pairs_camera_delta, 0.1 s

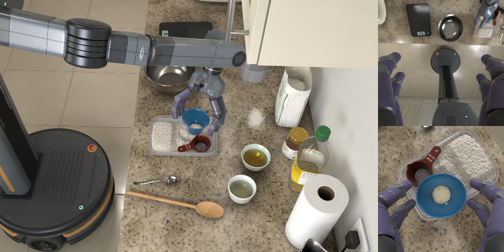R 24 -18 1422, -26 85 46, -85 -42 30, 111, tips 22 -65 176, 22 65 176, -22 65 176, -22 -65 176. L -126 -548 1236, -2 61 79, -2 79 -61, 151, tips 22 88 176, 22 -88 176, -22 -88 176, -22 88 176. Camera 2087, 2 -61 -79

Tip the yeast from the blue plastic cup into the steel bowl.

R: position x=+0 y=+0 z=+0 grip=-11 thumb thumb_x=+0 thumb_y=+7 thumb_z=+0 index index_x=+0 index_y=-5 index_z=+0 middle middle_x=+0 middle_y=-5 middle_z=+0 ring ring_x=+0 ring_y=+5 ring_z=+0 | L: position x=+0 y=+0 z=+0
